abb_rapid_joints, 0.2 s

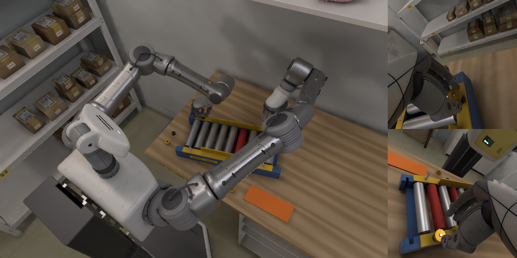R joints 94 44 -111 41 -39 110 29, 666 -266 157, 0 0 -100, -94 34 0, 36, tips 14 24 134, 25 77 135, 7 76 135, -11 43 71. L joints 101 26 -94 92 118 -104 -156, 566 48 95, 0 1 -100, 54 -84 0, 19, tips 16 -33 134, 26 -69 135, 6 -68 135, -11 -44 64. Torso joints 633. Base. Camera -41 -505 1103, 41 43 -80, 59 -80 -12
T_ROB_R: MoveAbsJ [94.1,44.3,-110.7,41.1,-38.5,109.9,29.4], vmax, fine, tool0;
T_ROB_R: g_MoveTo 35.8;
T_ROB_R: Set_thumb [14.3,24.5,134.3];
T_ROB_R: Set_index [25.4,76.5,135.4];
T_ROB_R: Set_middle [7.2,76.4,134.8];
T_ROB_R: Set_ring [-10.7,43.4,71.0];
T_ROB_L: MoveAbsJ [101.1,26.4,-94.2,92.0,118.0,-104.4,-156.0], vmax, fine, tool0;
T_ROB_L: g_MoveTo 18.6;
T_ROB_L: Set_thumb [15.8,-33.4,133.6];
T_ROB_L: Set_index [25.8,-68.6,135.3];
T_ROB_L: Set_middle [6.0,-67.7,135.0];
T_ROB_L: Set_ring [-10.9,-44.1,63.9];
Set_torso [632.7];
Set_base [0.0,0.0,0.0];

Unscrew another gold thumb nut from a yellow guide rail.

T_ROB_R: MoveAbsJ [94.2,44.5,-110.7,41.2,-38.5,110.0,29.5], vmax, fine, tool0;
T_ROB_R: g_MoveTo 36.0;
T_ROB_R: Set_thumb [14.4,23.9,134.2];
T_ROB_R: Set_index [25.5,77.0,135.4];
T_ROB_R: Set_middle [7.2,75.5,134.8];
T_ROB_R: Set_ring [-10.7,43.2,70.3];
T_ROB_L: MoveAbsJ [100.4,27.3,-93.4,85.9,127.0,-102.1,-143.0], vmax, fine, tool0;
T_ROB_L: g_MoveTo 3.6;
T_ROB_L: Set_thumb [17.7,-61.1,122.7];
T_ROB_L: Set_index [23.1,-53.4,130.2];
T_ROB_L: Set_middle [6.3,-53.8,129.0];
T_ROB_L: Set_ring [-11.0,-45.1,60.9];
Set_torso [630.5];
Set_base [-0.2,0.0,0.0];
